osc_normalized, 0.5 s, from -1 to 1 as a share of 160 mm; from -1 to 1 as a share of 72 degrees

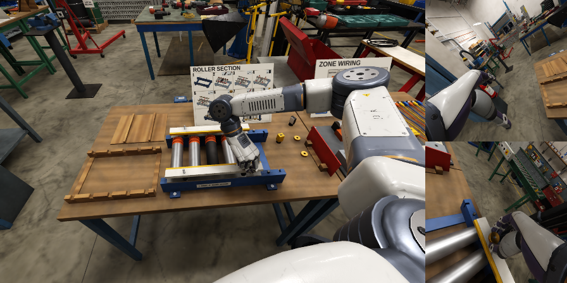R 411 -311 136, 0 0 -100, -96 -27 0, 25, tips 14 28 124, 24 68 125, 6 68 125, -10 41 65, -21 39 59. L 441 396 484, 42 0 -91, -91 0 -42, 96, tips 15 12 123, 21 -106 124, 4 -106 125, -13 -107 122, -28 -104 102. Base. Camera 121 -36 656, 61 -31 -72, -45 -89 0

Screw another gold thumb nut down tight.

[0.002, 0.000, -0.002, 0.003, 0.000, -0.672, 0.82, 0.007, 0.044, -0.015, -0.001, -0.021, -0.007, 0.000, -0.015, -0.007, 0.000, 0.000, -0.024, -0.001, 0.000, -0.018, 0.000, 0.000, 0.000, 0.000, 0.000, 0.000, -1.00, 0.000, 0.000, 0.000, 0.000, 0.000, 0.000, 0.000, 0.000, 0.000, 0.000, 0.000, 0.000, 0.000, 0.000, 0.000, 0.000, 0.000, 0.000]
